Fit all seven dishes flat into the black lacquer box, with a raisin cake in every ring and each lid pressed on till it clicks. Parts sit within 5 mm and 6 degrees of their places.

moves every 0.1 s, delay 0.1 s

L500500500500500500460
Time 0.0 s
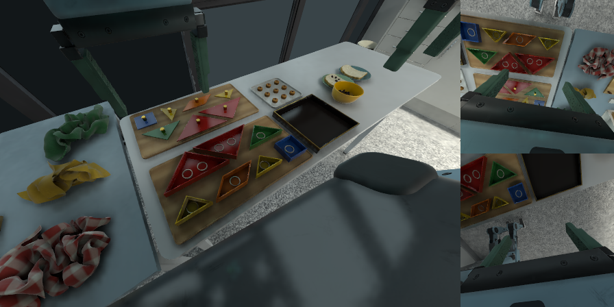C554 R579529322500600500589500545110e633498271 L476534300499600500411499455110e418510260

L494504499500500500460e494499497
L485511498500500500460e482499490
L478516497500494500460e477494485
L476518497500484500460e477490482
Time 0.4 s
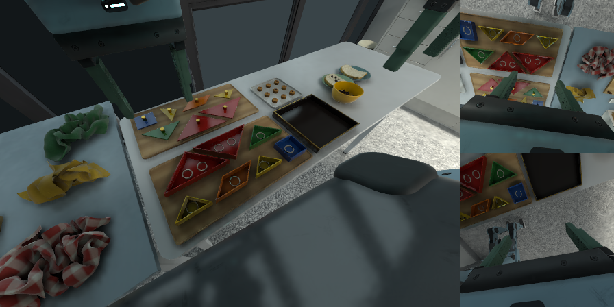C554 R579530322500600500589500545110e633498271 L470538299499600500413499451063e412509257

L478516497500475500473e480485480
L482514497499468500500e485489484
L484512497499465500500e487496488
L484512498500464500500e487500490
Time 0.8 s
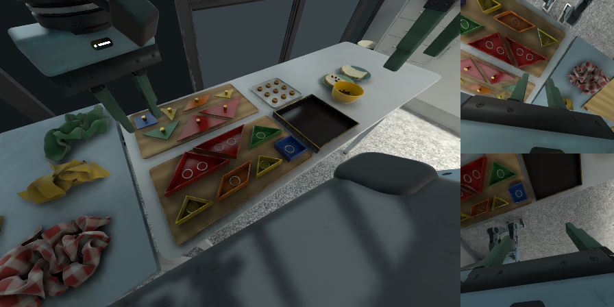C554 R579529322500600500589500545110e633498271 L461545298499600499448499415036e404505250

L484511498500464500500e488499490
L484511498500464500500e489499490
L485512498500464500500e489500490
L484512498500464500500e489502491
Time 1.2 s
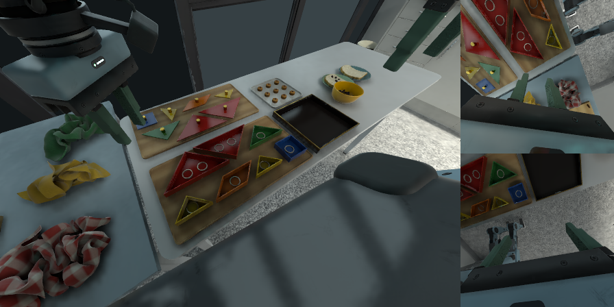C554 R579529322500600500589500545110e633498271 L454550297500600499500499400036e399505246

L484511498500464500500e488506492
L484512498500464500500e489505492
L483513498500466500500e489503490
L480515497500471500500e488502488
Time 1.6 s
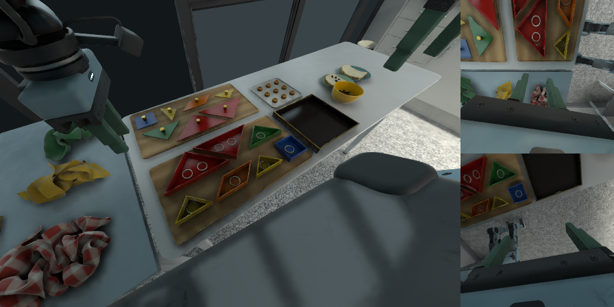C554 R579529322500600500589500545110e633498271 L447555297500600499544499410036e394506242

L479515497500480500500e487506489
L481513498500491500500e489507491
L488510499
L495504499
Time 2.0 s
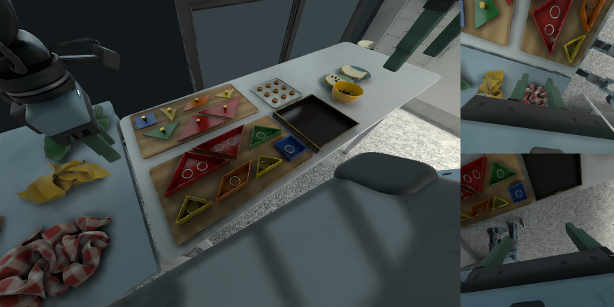C554 R579529322500600500589500545110e633498271 L440560296500600499561499420036e390509238

hold
hold
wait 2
B500498500
B501496500
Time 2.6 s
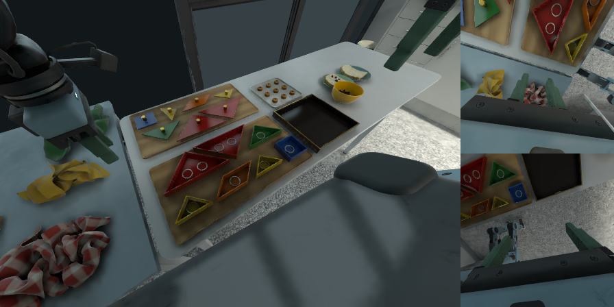C554 R579529322500600500589500545110e633498271 L439560296500600500560499420036e390509237

B501494500
B501492499
B501490499
B501489499
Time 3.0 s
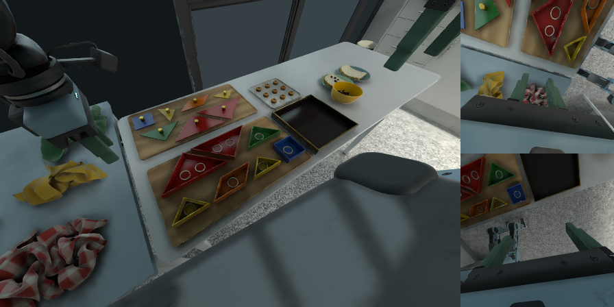C554 R579529321500600500589500545110e633498271 L439560296500600499560499420036e390509238

B502487499
B502485499
B502483499
B502481499
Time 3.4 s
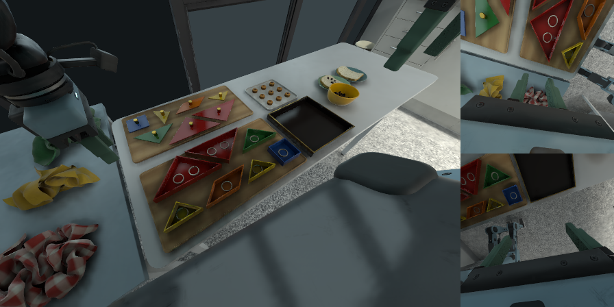C554 R579529321500600500589500545110e634498271 L439560296500600499560499420036e390509238

B503480499
B503478499
B503477498
B503475498
